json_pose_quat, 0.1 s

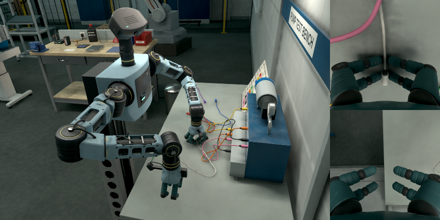R 345 -401 184, 0 0 -100, 1 100 0, 29, tips 19 -22 109, 19 23 109, -19 23 109, -19 -23 109. L 340 149 -8, 0 -1 -100, -90 -44 0, 11, tips 19 13 109, 19 -14 109, -19 -14 109, -19 14 109. Base. Camera 533 -1035 917, -26 83 -50, 96 26 -6
{"right": {"position": [0.345, -0.401, 0.184], "rotation": [0.001, 0.005, 1.000, 0.000], "gripper": 0.029, "thumb": [0.019, -0.022, 0.109], "index": [0.019, 0.023, 0.109], "middle": [-0.019, 0.023, 0.109], "ring": [-0.019, -0.023, 0.109]}, "left": {"position": [0.340, 0.149, -0.008], "rotation": [0.004, 0.850, -0.527, 0.003], "gripper": 0.011, "thumb": [0.019, 0.013, 0.109], "index": [0.019, -0.014, 0.109], "middle": [-0.019, -0.014, 0.109], "ring": [-0.019, 0.014, 0.109]}, "base": [0.000, 0.000, 0.000]}

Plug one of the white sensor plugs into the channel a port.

{"right": {"position": [0.345, -0.400, 0.184]}, "left": {"position": [0.340, 0.149, -0.009], "gripper": 0.002, "thumb": [0.019, 0.008, 0.109], "index": [0.019, -0.009, 0.109], "middle": [-0.019, -0.015, 0.109], "ring": [-0.019, 0.015, 0.109]}}
